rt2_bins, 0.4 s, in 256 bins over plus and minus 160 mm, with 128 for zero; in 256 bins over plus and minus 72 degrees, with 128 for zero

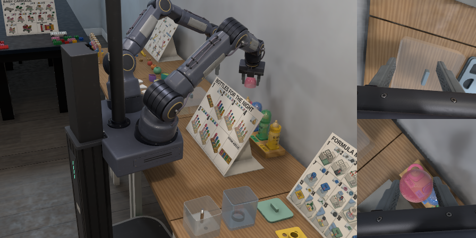R 650 39 257, 30 31 -90, 72 -70 0, 56. L 599 296 214, 0 -3 -100, -100 -4 0, 69. Base. Camera -496 -1265 954, 44 76 -47, 87 -49 3

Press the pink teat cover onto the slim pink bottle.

0 140 146 85 128 129 130 146 127 139 111 130 128 128 95 128 128 128
